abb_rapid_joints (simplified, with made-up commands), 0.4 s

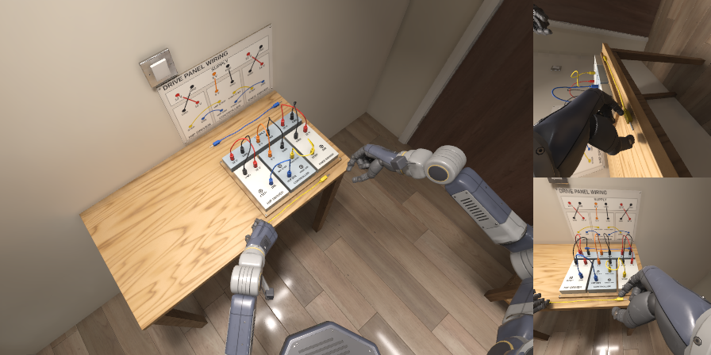R joints 57 69 -71 89 77 -60 35, 584 -194 189, 1 55 -83, 100 -1 0, 10, tips 15 29 124, 15 65 126, 7 43 74, -10 40 66, -22 39 60. L joints 45 24 -66 95 26 -50 -60, 564 109 21, 63 23 -74, -35 94 -1, 26, tips 15 -19 124, 15 -75 125, 6 -44 75, -10 -40 66, -21 -39 60. Torso joints 552. Base. Camera 272 141 957, 44 -12 -89, -32 -95 -3
T_ROB_R: MoveAbsJ [57.0,68.8,-70.9,88.5,76.9,-59.7,35.2], v10, fine, tool0;
T_ROB_R: g_MoveTo 10.2;
T_ROB_R: Set_thumb [14.9,28.8,124.5];
T_ROB_R: Set_index [15.1,64.8,125.6];
T_ROB_R: Set_middle [6.6,43.4,73.8];
T_ROB_R: Set_ring [-9.7,40.0,66.0];
T_ROB_R: Set_little [-21.5,38.9,59.8];
T_ROB_L: MoveAbsJ [44.8,23.7,-66.3,95.2,25.5,-50.3,-59.8], v10, fine, tool0;
T_ROB_L: g_MoveTo 25.7;
T_ROB_L: Set_thumb [15.0,-18.9,124.5];
T_ROB_L: Set_index [14.8,-75.3,124.9];
T_ROB_L: Set_middle [5.8,-43.8,74.7];
T_ROB_L: Set_ring [-10.0,-40.4,66.3];
T_ROB_L: Set_little [-21.4,-38.8,59.5];
Set_torso [552.5];
Set_base [0.0,0.0,0.0];

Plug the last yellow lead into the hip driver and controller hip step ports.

T_ROB_R: Set_thumb [15.0,29.0,124.8];
T_ROB_R: Set_index [15.0,64.9,125.6];
T_ROB_R: Set_middle [6.5,43.3,73.5];
T_ROB_R: Set_ring [-9.8,40.2,65.6];
T_ROB_R: Set_little [-21.4,38.9,59.8];
T_ROB_L: MoveAbsJ [51.3,22.5,-66.7,100.3,27.2,-55.0,-63.0], v100, fine, tool0;
T_ROB_L: g_MoveTo 21.8;
T_ROB_L: Set_thumb [15.0,-22.8,124.5];
T_ROB_L: Set_index [15.4,-71.1,125.8];
T_ROB_L: Set_middle [5.7,-43.8,74.7];
T_ROB_L: Set_ring [-10.0,-40.6,66.4];
T_ROB_L: Set_little [-21.6,-39.3,59.6];
Set_base [-0.1,0.0,0.0];
